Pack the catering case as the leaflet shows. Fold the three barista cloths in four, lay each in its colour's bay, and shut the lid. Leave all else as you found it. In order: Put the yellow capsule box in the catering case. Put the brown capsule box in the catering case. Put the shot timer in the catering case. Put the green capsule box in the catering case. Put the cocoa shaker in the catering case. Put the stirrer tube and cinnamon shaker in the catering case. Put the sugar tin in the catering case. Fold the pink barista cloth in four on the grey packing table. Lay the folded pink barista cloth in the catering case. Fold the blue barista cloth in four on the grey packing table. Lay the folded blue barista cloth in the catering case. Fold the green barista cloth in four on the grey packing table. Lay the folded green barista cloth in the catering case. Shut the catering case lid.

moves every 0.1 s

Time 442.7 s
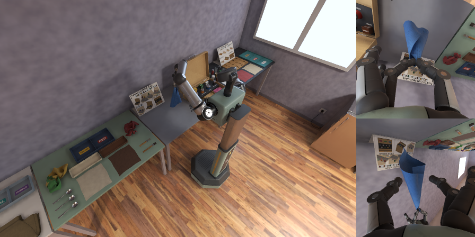C549 R535839600403524503497497400059t500461645i523602629m500537646r477603629e665787630 L494776604488599508444500417000t500508643i523423645m500496644r477423645e505696523

R491506504501495515500 L500495497
R492506504501496514500 L500494498
R491505504501495514500 L500494499
R491504504501495514500 L500494499
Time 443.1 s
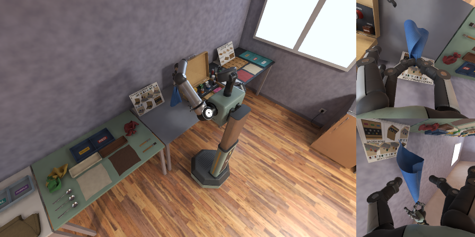C549 R531841602400502495505498400059t500461645i523602629m500537646r477603629e661794627 L494773604488599508444500417000t500508643i523423645m500496644r477423645e506695523

R490504504501496514500t500501500m500499500 L500494499e507495502
R488502503501496514500 L500494498
R487501502500496514500t500502500 L500493497
R486501502499496514500m500497500 L499493497
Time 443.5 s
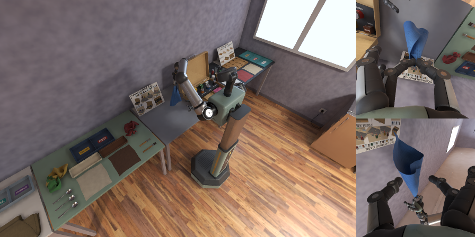C549 R526842604402481489512500401057t500462645i523602629m500537646r477603629e653803623 L494771604488599508443500417000t500508643i523423645m500496644r477423645e507693522

R484500501498496515500t500508499i500499502m500488499r500497503 L500494497
R482499501498497515500t500503500i500501500m500497500r500499500 L500495498
R482498502498497514500t500505500m500496500 L501494498
R482497502498497514500t500502500m500498500 L500494498
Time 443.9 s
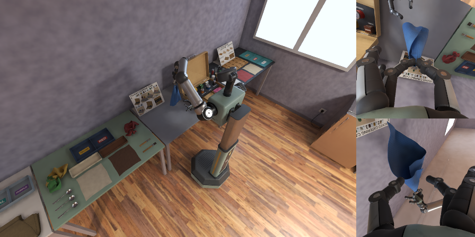C549 R518841605410459484518500402047t500466645i523603629m500531646r477599632e641815612 L494769604488599508443500418000t500508643i523423645m500496644r477423645e508692522

R481496502498497514500t500506499i500497502m500490498r500501499 L500495498
R483497501498498512500t500501500i500499500m500500501r500504496 L500496498
R487499501498498510500t500504500m500499501 L500496499
R491499501499499507500m500498500r500504496 L501496499
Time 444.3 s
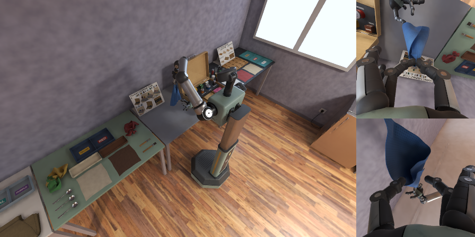C549 R512840606419444482522500402041t500470645i523598633m500528647r477598633e623824594 L494767604489599508444500417000t500508643i523423645m500496644r477423645e509692522

R494499500499499505500t500509498i500502499m500485496r500502498
Rt500501500i500504496m500499500r500504496
Rt500504499m500495499r500504496
Rt500498501m500507502r500504497 L501499499
